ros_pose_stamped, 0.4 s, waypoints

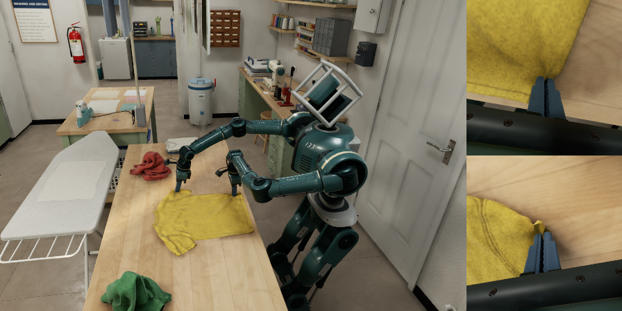R 665 -227 896, 26 0 -96, 0 -100 0, 2. L 386 -155 894, 0 0 -100, 0 -100 0, 3. Base. Camera 639 1154 1790, -16 -88 -46, -99 17 2
right_pose: {position: {x: 0.6649, y: -0.2266, z: 0.8964}, orientation: {x: -0.991, y: 0.000, z: -0.133, w: 0.000}}
right_gripper: {position: 0.0021}
left_pose: {position: {x: 0.3862, y: -0.1549, z: 0.8944}, orientation: {x: -1.000, y: -0.001, z: 0.000, w: 0.001}}
left_gripper: {position: 0.0029}
base: {forward: 0.0000, left: 0.0000, turn_left: 0.000}

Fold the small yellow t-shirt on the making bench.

right_pose: {position: {x: 0.6648, y: -0.2224, z: 0.9015}, orientation: {x: -0.991, y: -0.006, z: -0.131, w: 0.001}}
right_gripper: {position: 0.0022}
left_pose: {position: {x: 0.3873, y: -0.1528, z: 0.8953}, orientation: {x: -1.000, y: -0.001, z: 0.000, w: -0.008}}
left_gripper: {position: 0.0045}
base: {forward: 0.0000, left: 0.0002, turn_left: 0.000}
